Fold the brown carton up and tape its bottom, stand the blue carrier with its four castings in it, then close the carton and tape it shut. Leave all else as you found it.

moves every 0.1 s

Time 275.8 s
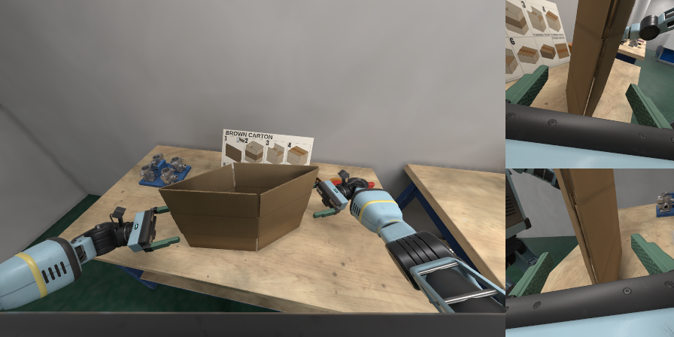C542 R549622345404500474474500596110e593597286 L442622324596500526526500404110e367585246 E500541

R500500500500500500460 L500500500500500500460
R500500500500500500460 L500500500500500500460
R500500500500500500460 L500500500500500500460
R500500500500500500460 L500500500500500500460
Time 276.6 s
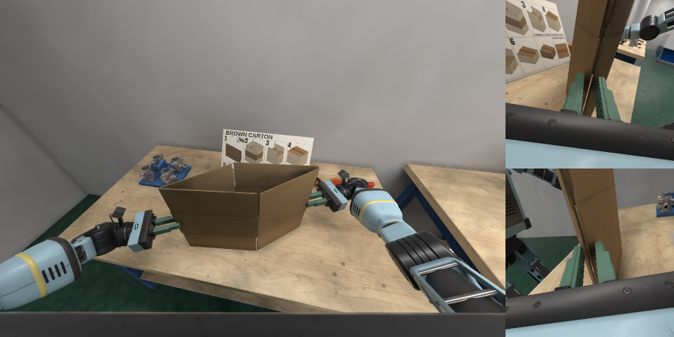C542 R549622345404500474474500596017e593597286 L442622324596500526526500404017e367585246 E500541

hold
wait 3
R499500500 L502500500
R497500499 L503500501
R494500498 L505500501
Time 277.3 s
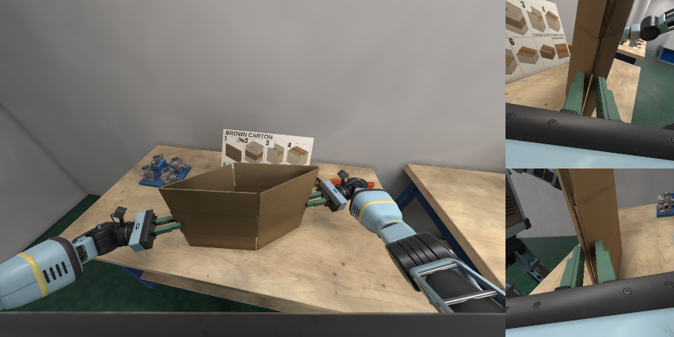C542 R548622345404500474474500596017e593598286 L443622324596500526526500404017e367586246 E500541

R493500498 L507500501
R490500498 L511500502
R486500498500500500497 L514500503
R482500497 L517500503
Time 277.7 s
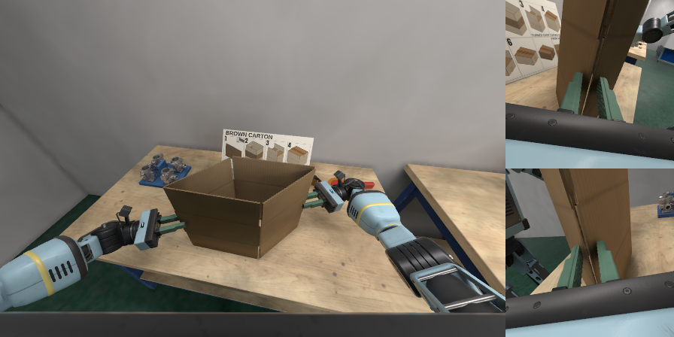C542 R544622344404500474474500596023e593600284 L447622325596500527527500404022e368587247 E500541

R480500496 L520500503
R478500496500500500490 L523500503
R476500496499501500490 L524500503
R475500495 L525499504
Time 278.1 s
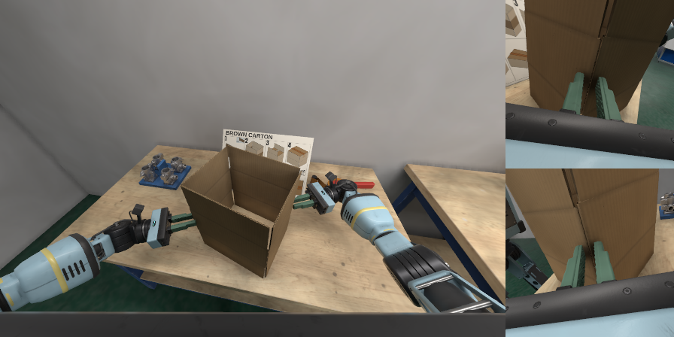C542 R535622342403500474474500597015e591603281 L455622327596500527527500404019e371590249 E500541

R477500495500500500500 L523499504
R479500496 L521499504
R481499496 L519500504e506504510
R483500496 L517500503
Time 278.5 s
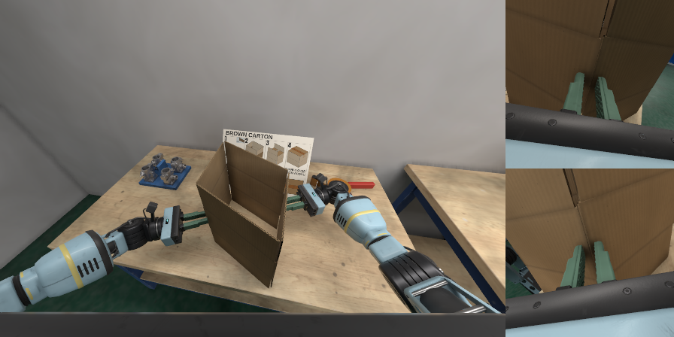C542 R527622340403501474474500597015e589606279 L464622328596500526526500404017e374593253 E500541

R485500497500500501503 L515500502
R488499498 L513499502
R491500498 L510499502
R495500499
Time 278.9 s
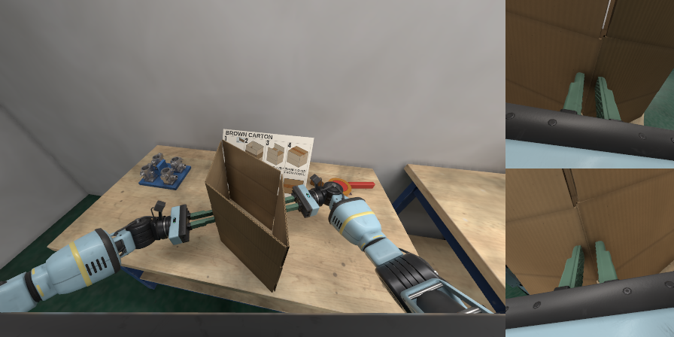C542 R522622339404500474474500596018e587608278 L469621329596500526526500404017e376594255 E500541

hold
L500500500
hold
R502500501 L498501499
R514501505 L486501493
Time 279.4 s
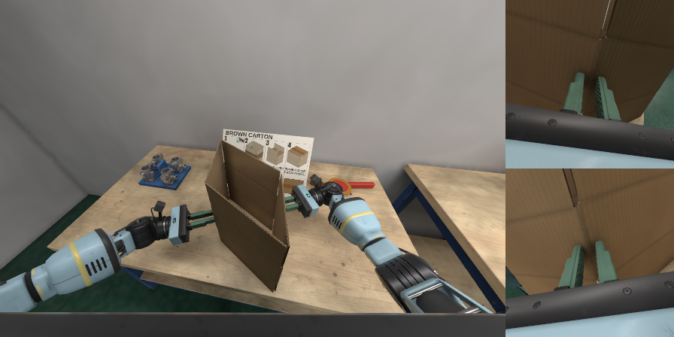C542 R523622340404500474474500596018e587608278 L468621328596500526526500404017e376594255 E500541

R527501510 L472502488
R532501510 L466502488
R532501508500500499500 L467501492
R531501505 L469501497
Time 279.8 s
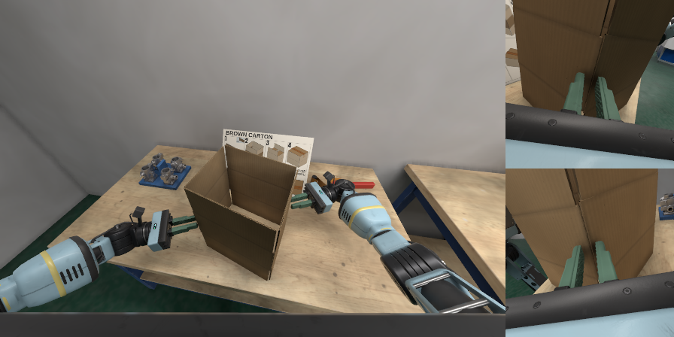C542 R537622343403500474474500597018e590603282 L454622324596500527527500404017e370590248 E500541

R531499501500500499500 L471499502500501501500
R530493498501503495500 L472492507499503505500
R528485495502507490500 L475484510498505510500
R516478491503507486500 L488478513496503514500
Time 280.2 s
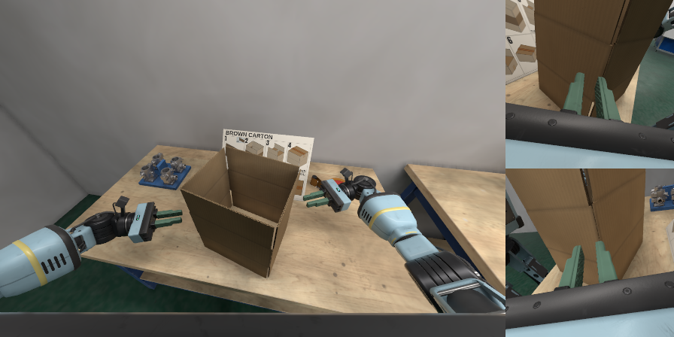C542 R549617342403511481481500598018e601602277 L443617327597511522522500402017e366583249 E500541

R502474489503505484500e531498477 L502474515495500516500
R492469484503504483500 L510469522496497517500
R488466479503504483500 L514466529496497517500
R487465475503504483500 L517464532496497517500
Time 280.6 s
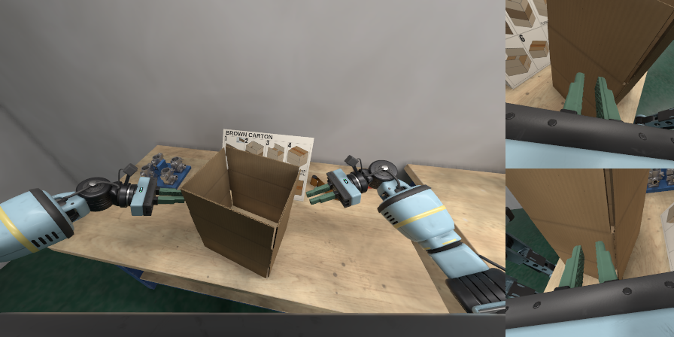C542 R546604335408537488487500599018e614599268 L447604338590536523525500403017e364571256 E500541

R486467474502504484500 L519465532496497517500
R484467472501506484500 L520466532496499518500
R481468469500509484500 L520468532495501518500e522472545
R478470467500510485500 L520470531495501518500
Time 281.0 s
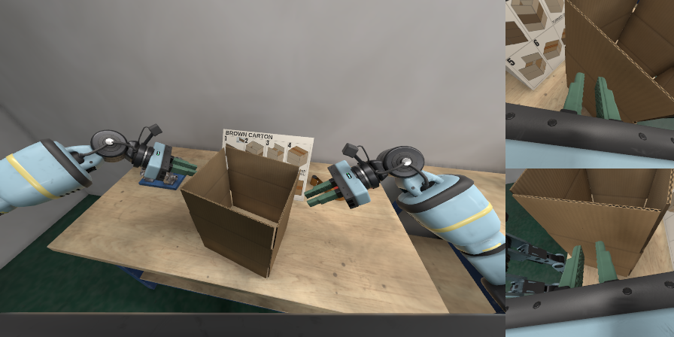C542 R538590322420560499499501600018e624590266 L456590352577560520526500403017e371560273 E500541

R477473466500510486500 L520472528495501518500
R485482477500506491500 L514481518497501513500
R495493491500502497500 L506492507
hold
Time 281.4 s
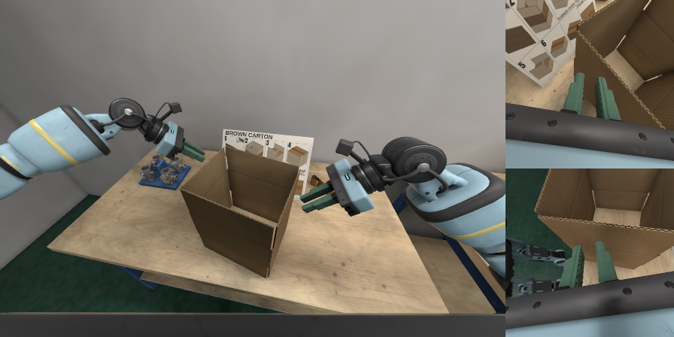C542 R533583314427568505507500600018e625584269 L461583358567572517524500403017e381552286 E500541

R499499500500500500500
hold
hold
hold
hold
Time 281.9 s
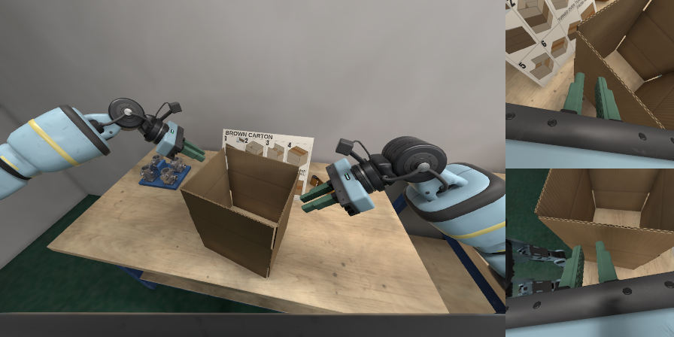C542 R532583314427568505507500600018e625584269 L461583358567572517525500403017e381552286 E500541

R493506503500500500482 L504507493499501502483
R486512506500501500500 L509512487499503503500
R483510508500502499500 L513511487
R483506509500503498500 L516506490500501501500
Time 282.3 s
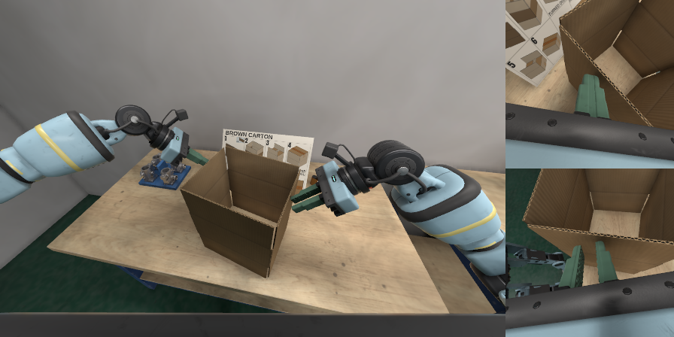C542 R527587317428569506509500600018e622587272 L465587353566574515522500402000e381553286 E500541

R482505509500504497500 L518505491
R482507508499504496500 L519507491
R481510508499504496500 L520511490
R479513509500504497500 L520515490
